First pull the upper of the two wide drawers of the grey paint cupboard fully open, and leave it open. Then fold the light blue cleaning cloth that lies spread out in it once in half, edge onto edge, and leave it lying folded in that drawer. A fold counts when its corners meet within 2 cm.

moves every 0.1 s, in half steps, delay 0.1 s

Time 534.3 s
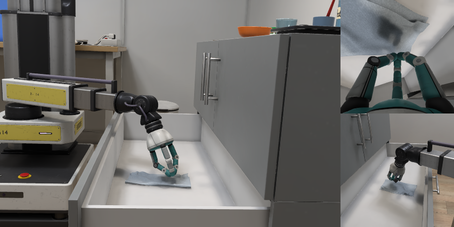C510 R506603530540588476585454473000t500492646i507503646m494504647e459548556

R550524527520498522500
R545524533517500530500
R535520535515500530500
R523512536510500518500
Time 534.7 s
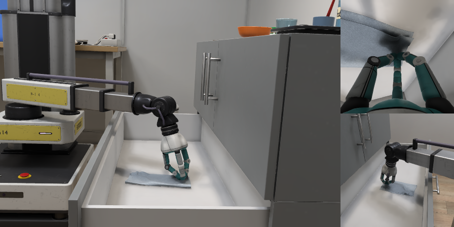C510 R515608537524596488591474469000t500492646i507503646m494504647e478548555

R515504532504500508500
R511500532
R513500530502500502500t500512493i485492490m516491489
R508504518506500510500t500521487i475486480m526485479
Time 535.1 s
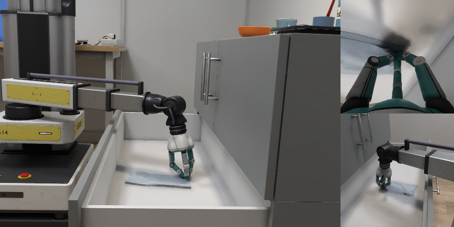C510 R517608543520597490592478469000t500492646i507503646m495504647e482548558

R504508506510500520500t500525484i471484475m530483473
R502506500508500518500m530483474
R502502498502500506500
R498496502494500486500i471484476m529482474
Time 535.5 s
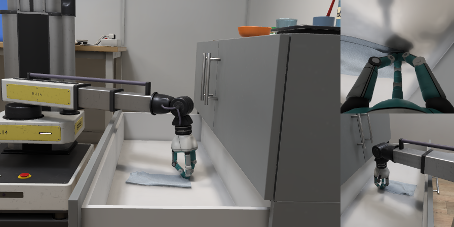C510 R518609544510599495594489468000t500495645i506503646m496504646e488548557

R496488504485500470500t500523485m529481474
R494482504483500466500
R496480504485500470500
R498482504490500478500
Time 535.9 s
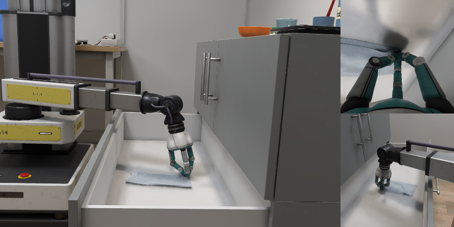C510 R518606545530594485589467470000t500495646i506503646m496504647e476548563

R498486502492500484500
R500492500
R500496500
hold
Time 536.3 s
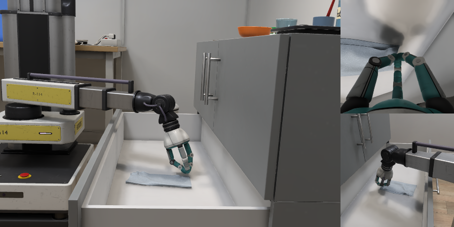C510 R518604545536591482587459471000t500495646i506503646m496504647e472548566

Rt500518489i477487483m524485481
Rt500511494i484492490m516490489
R500490500t500505497i493496496m508495495e498490500
R500476500t500502498i496498498m504497497e498476500
R500458500t500502498i497498498m504497497e496462500
R500446500e494454502
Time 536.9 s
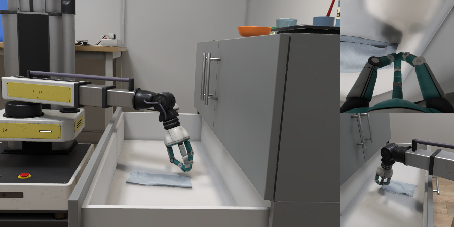C510 R518600545537591482587459471000t500493646i507503647m495504647e472544565

R500440500e490452504
R500440500e492454504
R500440500e494454502
R500444500e496454500
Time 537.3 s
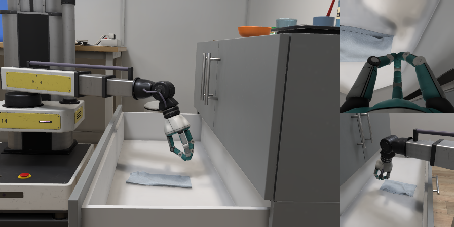C510 R518590545538590481586458472000t500492646i508503646m495504647e471534566

R500446500e498454500
R500452500e502454498
R500468500e504466498
R500486500
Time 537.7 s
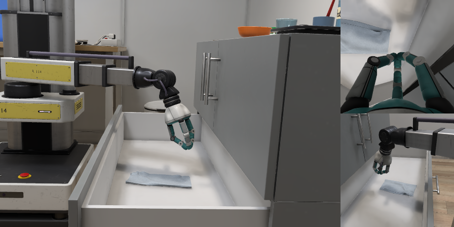C510 R518581545537591481587459471000t500492646i508503646m495504647e472526566

hold
hold
hold
hold
R462516493508500520500t500501499i497499498m503498498
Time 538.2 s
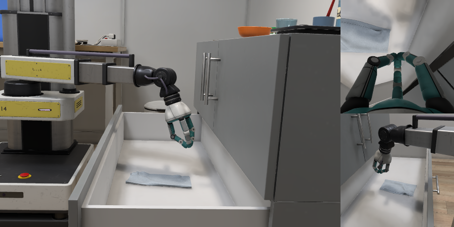C510 R518581545536591482587460471000t500492646i508503646m495504647e472525565

R424528485519498542500t500492501i506504500m494504500
R406528486525498552500t500483500i516510500m483510500
R410516492527498550500t500479500i520512500m479512500
R442506495519498534500t500484500i515509501
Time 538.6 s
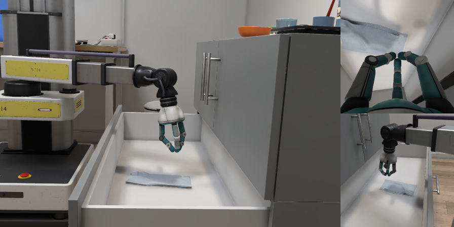C510 R502586543511599494594488469020t500481646i516509646m486509647e473525556

Rm491505500
R496500500
Rm499500500
hold
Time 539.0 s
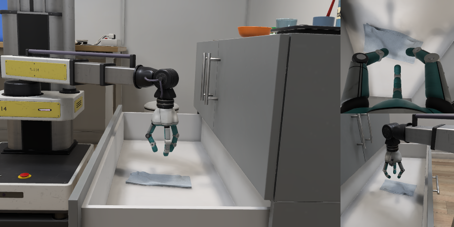C510 R497586543501600500595500469046t500469646i527515647m473516647e474525554

hold
R502496502t500501500i499500500m501499500
R500484502e500484500
R500468500e500468500
R500452500e500458500
R500442500e500454500
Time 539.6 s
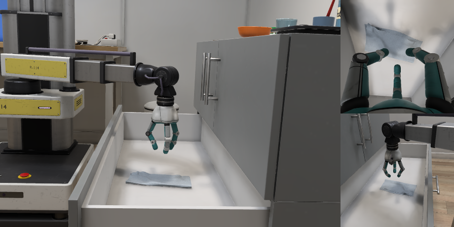C510 R497582543500600500595500469044t500470646i526515647m474515647e474519554

R500440500e500452500
R500442500e500454500
R500442500e500454500
R500440500e500454500
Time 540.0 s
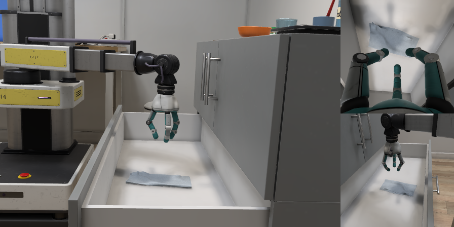C510 R497572543501600500595500469044t500470646i526515647m474515647e474509554

R500444500e500454500
R500456500e500456500
R500474500
hold
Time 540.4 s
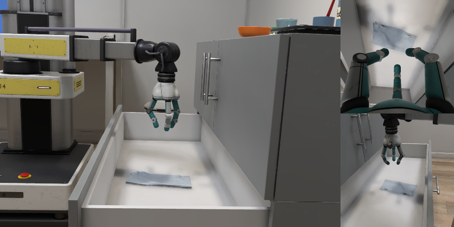C510 R497562543501600500595500469044t500470646i526515647m474515647e474500554

hold
hold
hold
hold
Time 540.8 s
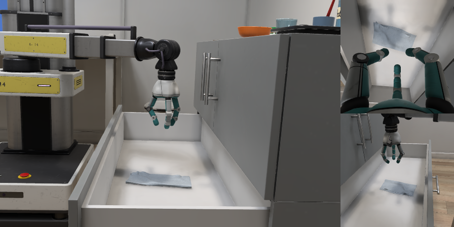C510 R497562543500600500595500469044t500470646i526515647m474515647e474501554

hold
hold
hold
hold
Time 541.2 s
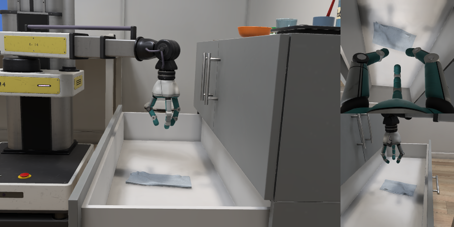C510 R497562543500600500595500469044t500470646i526515647m474515647e474501554

hold
hold
hold
hold
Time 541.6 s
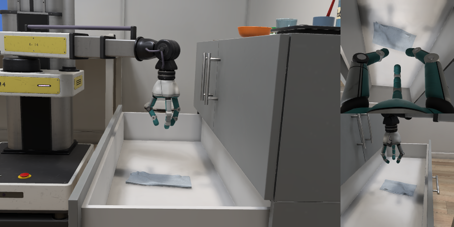C510 R497562543500600500595500469044t500470646i526515647m474515647e474501554

done
